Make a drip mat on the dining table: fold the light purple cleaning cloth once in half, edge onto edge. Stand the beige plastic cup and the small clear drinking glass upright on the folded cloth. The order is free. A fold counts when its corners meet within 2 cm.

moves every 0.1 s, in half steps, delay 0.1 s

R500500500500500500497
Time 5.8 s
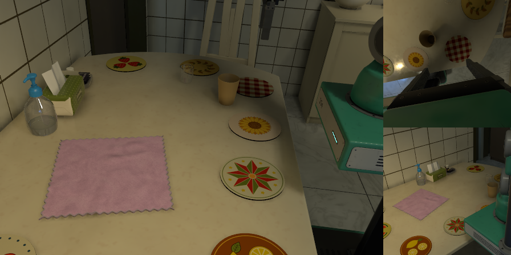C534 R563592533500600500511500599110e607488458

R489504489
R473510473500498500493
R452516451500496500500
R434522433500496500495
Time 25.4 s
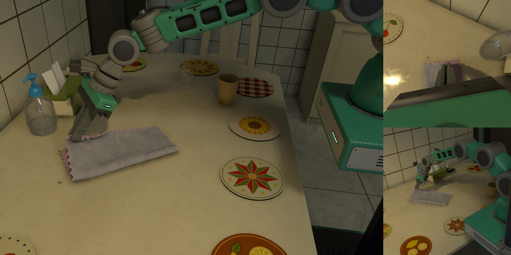C534 R428635429450585482446486583004e548538440

R467550514
R475540513
R483532510
R490518505
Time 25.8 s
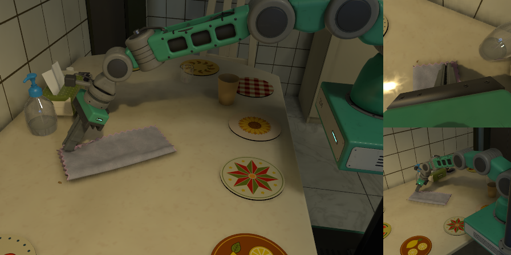C534 R422644431447583483449486585004e545553441

R494512503
hold
hold
hold
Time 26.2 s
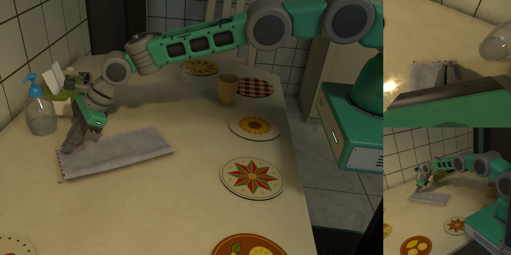C534 R421646432447583483450486585004e544557441

hold
R500500500498500500529
hold
R500500500500500500500
hold
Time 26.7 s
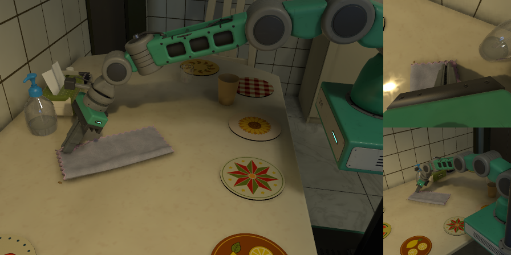C534 R421646432447583482449486585005e544557442

hold
hold
hold
hold
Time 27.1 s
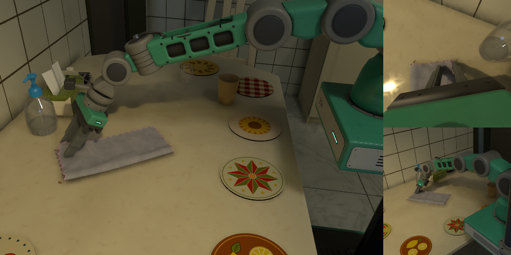C534 R421646432447583482449486585033e544557442

R503486506
R508460515
R520436534500504498500
R532428555498508496503
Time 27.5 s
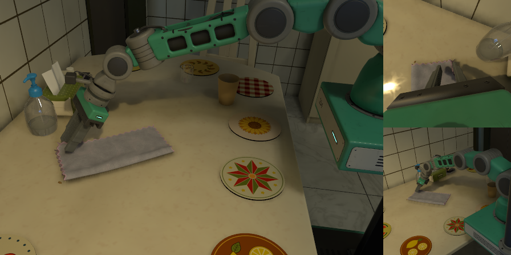C534 R422641434447583482450486585033e545553442

R544442576497516494507
R552466591497524492500
R557486598497530490511
R559494602495532490500
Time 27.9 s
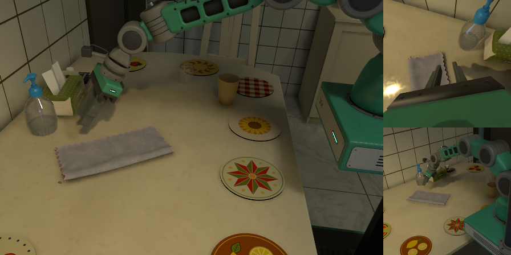C534 R432631450447584488461489591038e550536447

R559496602495532490506
R560498604495532490500
R559500602497532490504
R559498602497532490500
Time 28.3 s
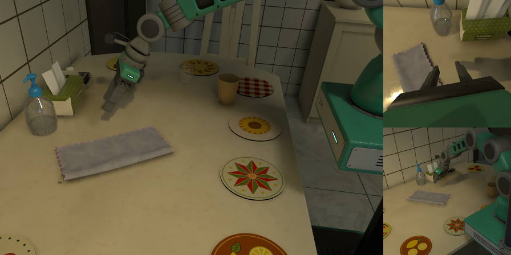C534 R444630470450587496482494598052e556527453

R559498600497532492505
R557498600497532492500
R559498600495532490504
R559496600495532490500
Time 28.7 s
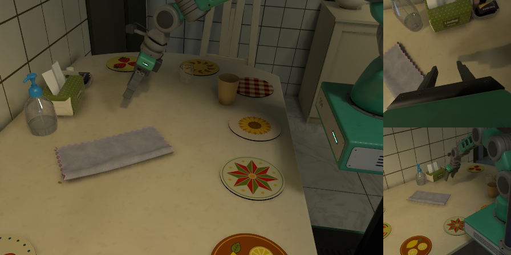C534 R457630490455589504504498600061e562522459

R559496600497532492505
R559498598497530492500
R559498598495530490504
R559496598495532490500
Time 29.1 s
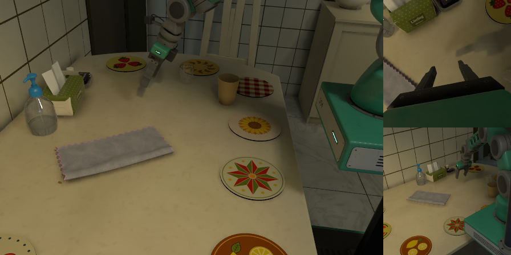C534 R469629511461592510526500597070e566520465

R559496598497532492504
R559496598497530492500
R559498598497530492505
R559498598497532490500
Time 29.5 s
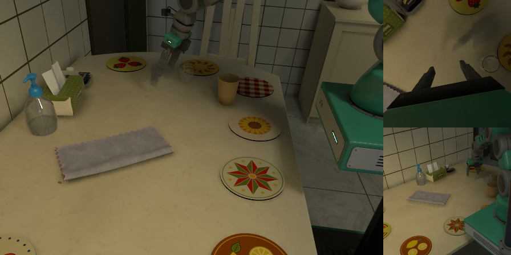C534 R482628531469594515547501588078e569520472

R561498596497532490504
R559496594495530492500
R549496579497526494500
R534498555500518496500
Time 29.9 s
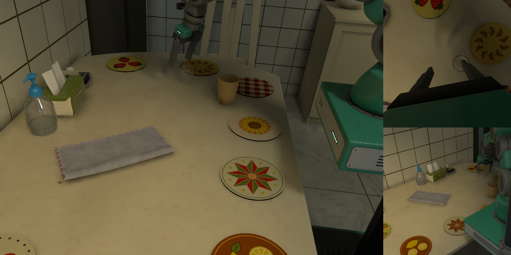C534 R495628550478596517565501576083e572524480

R520498532500510496500
R510500517500506498500
R503498512500504500503
R503500506
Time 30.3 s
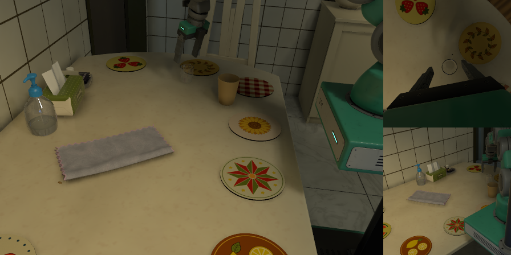C534 R499627557481597518571500571083e572527483

hold
hold
hold
hold
hold
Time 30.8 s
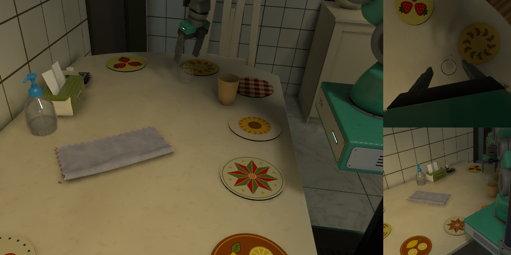C534 R499628557481597518571500571086e573527484

R500520500
R502542502
R502558502
R500558502
R500556500
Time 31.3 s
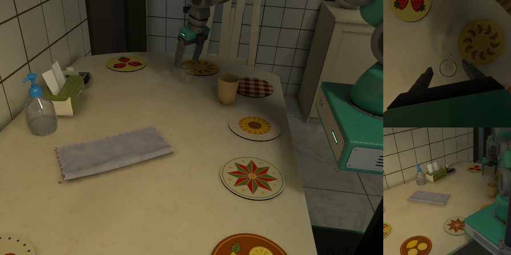C534 R499635558481597518571500571086e572531485

R500550500
R500540500
R500528500
R500516500
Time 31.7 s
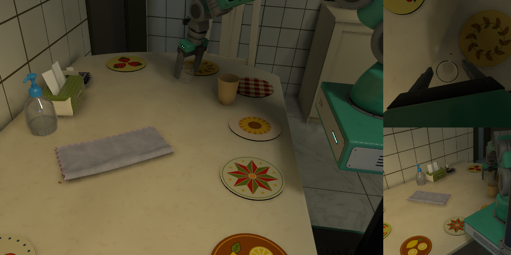C534 R499645558481597518571500571086e570537486

hold
hold
R500500500500500500463
hold
hold
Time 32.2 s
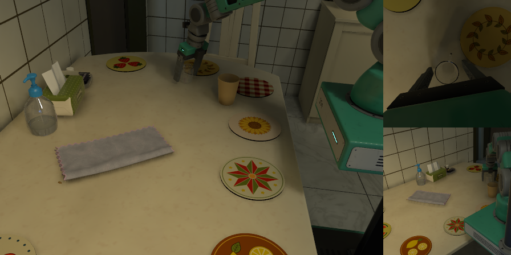C534 R499647558481597518571500571086e570538487

hold
hold
hold
hold
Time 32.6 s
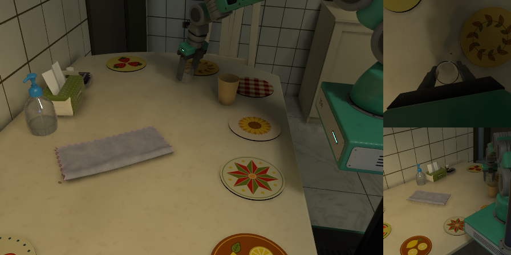C534 R499647558481597518571500571053e570538487

hold
R500496500
R500482498
R500464498
R497450492
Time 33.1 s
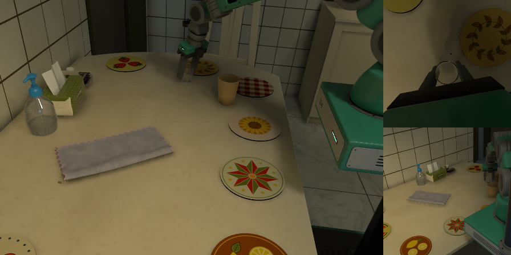C534 R499645557481596518571500571053e570537486

R495450487
R492458485
R492470485500500498500
R495484490
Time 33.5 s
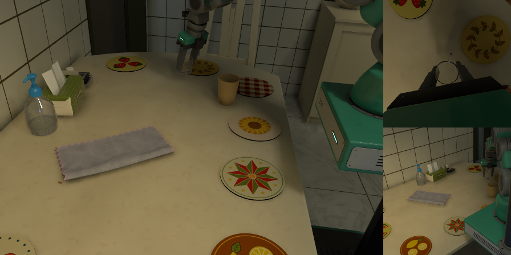C534 R498636555481596518571500571053e571531484

hold
hold
hold
R490500479500496500500
R479498456500492500500
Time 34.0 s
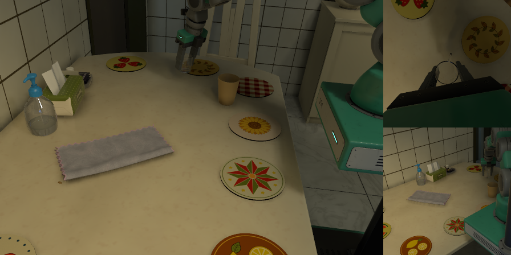C534 R497634554482597518571500571053e571529483

R464498427500486500500
R454496408500482500500
R451496397500480500500
R448496395500480500500
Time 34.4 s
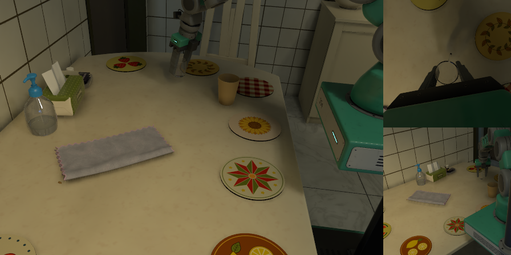C534 R490634541480597517564500577053e568526477

R448496395498480500500
R448498395498480500500
R450498395498478500500
R448496395500478500500
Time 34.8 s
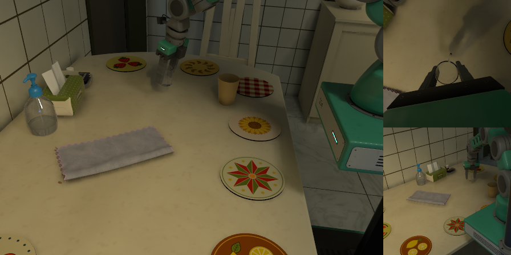C534 R480634520478597514553500585053e565523468

R448496395500480500500
R448498395500480500500
R448496395498480500500
R448496395498480500500
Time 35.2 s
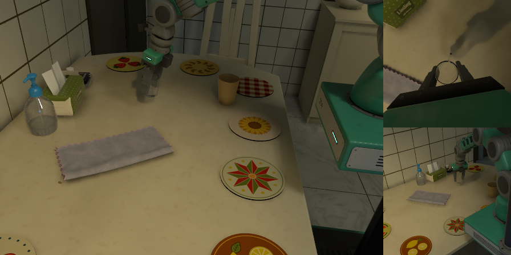C534 R469633498477597511540499592053e560523460

R448498393498480500500
R448496395500478502500
R450496395500478502500
R448496395500480502500
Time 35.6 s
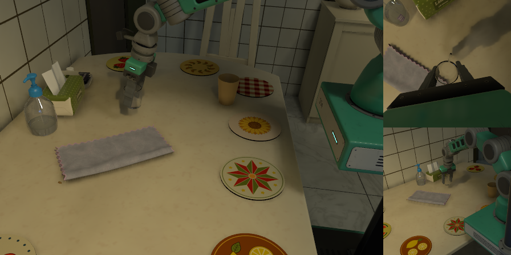C534 R458633477476597507526500597053e555526452

R448498395500480500500
R451498397498480500500
R451500397498480500500
R451508399500480500500
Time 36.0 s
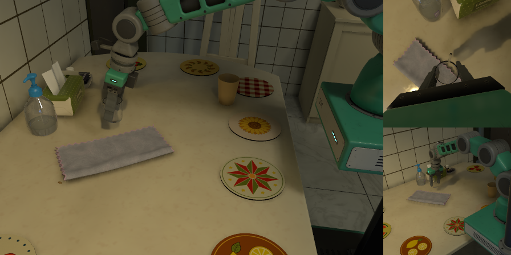C534 R447632455475597503512500599053e550532443

R456526412500484502500
R466542431498490502500
R479548456
R487546475500498502500
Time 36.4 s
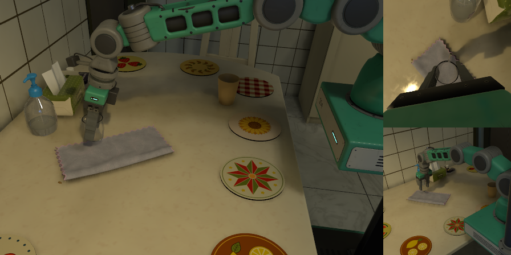C534 R438637437475597500500500600053e545546436

R493536491
R498526498
R498514500
hold
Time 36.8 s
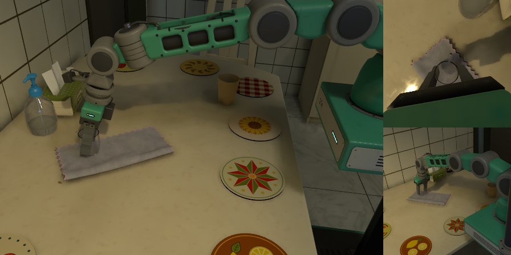C534 R436644434474597500499500600053e543554434

hold
hold
R500500500500500500526
hold
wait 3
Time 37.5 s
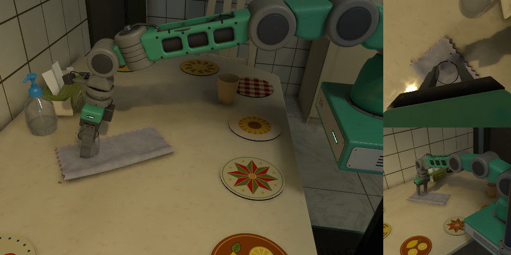C534 R436645434474596500499500600054e543554434

hold
hold
hold
R500486500
